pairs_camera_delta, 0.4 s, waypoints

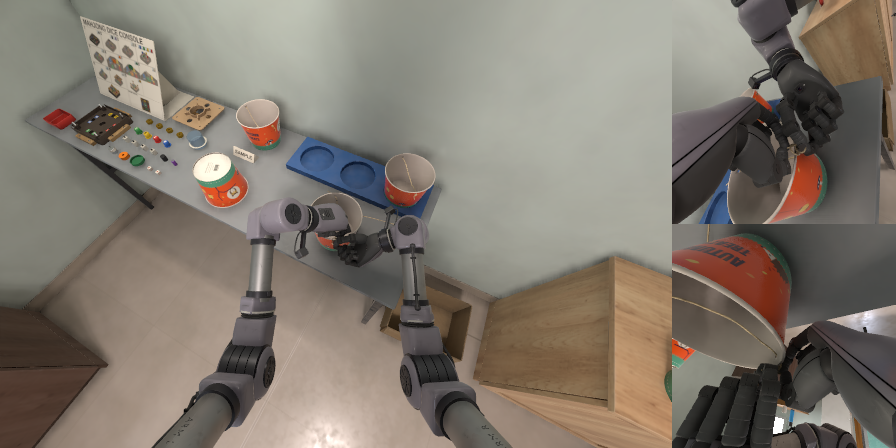R -11 57 714, -98 -10 -15, -18 62 77, 0, tips 14 41 108, 21 49 109, 5 45 65, -12 42 57, -28 40 52. L -1 29 733, 5 34 94, -95 32 -6, 0, tips 14 -42 108, 21 -49 109, 5 -44 65, -12 -41 57, -27 -39 53. Base. Head 0 62. Camera 1596, 0 -47 -88

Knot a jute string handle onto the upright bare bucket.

R: grip=+4 thumb thumb_x=+1 thumb_y=-9 thumb_z=+1 index index_x=+1 index_y=+12 index_z=+1 middle middle_x=+0 middle_y=-2 middle_z=+8 ring ring_x=+0 ring_y=-2 ring_z=+8 little little_x=+1 little_y=-2 little_z=+7 | L: thumb thumb_x=+2 thumb_y=-7 thumb_z=-3 index index_x=-1 index_y=+7 index_z=-5 middle middle_x=+0 middle_y=-1 middle_z=-2 ring ring_x=+0 ring_y=-1 ring_z=-2 little little_x=+0 little_y=-1 little_z=-1
